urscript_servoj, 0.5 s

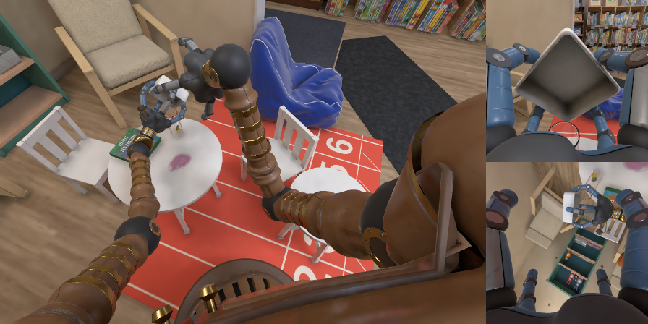R joints 2 24 -14 137 2 -109 -76, 678 -117 970, 77 13 -62, -10 99 9, 195, tips 0 -110 179, 109 0 179, 0 109 179, -109 0 179. L joints -21 34 29 45 106 -49 13, 938 -37 739, 72 -65 23, -60 -42 69, 123, tips 0 71 178, 71 0 178, 0 -71 178, -72 0 178. Torso joints 183. Camera 89 -17 1418, 50 -22 -84, -40 -92 1
servoj([0.0271, 0.4135, -0.2529, 2.3913, 0.0435, -1.8956, -1.3319]) # right
rq_move(0) # right
set_thumb([0.000, -0.110, 0.179]) # right
set_index([0.109, 0.000, 0.179]) # right
set_middle([0.000, 0.109, 0.179]) # right
set_ring([-0.109, 0.000, 0.179]) # right
servoj([-0.3733, 0.5858, 0.5005, 0.7887, 1.8454, -0.8533, 0.2196]) # left
rq_move(94) # left
set_thumb([0.000, 0.071, 0.178]) # left
set_index([0.071, 0.000, 0.178]) # left
set_middle([0.000, -0.071, 0.178]) # left
set_ring([-0.072, 0.000, 0.178]) # left
set_torso([0.183])

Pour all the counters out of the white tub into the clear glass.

servoj([-0.3691, 0.6108, 0.5428, 0.7060, 1.9168, -0.9320, 0.1085]) # left
rq_move(114) # left
set_thumb([0.000, 0.043, 0.174]) # left
set_index([0.030, -0.001, 0.168]) # left
set_middle([0.000, -0.030, 0.169]) # left
set_ring([-0.031, 0.002, 0.168]) # left
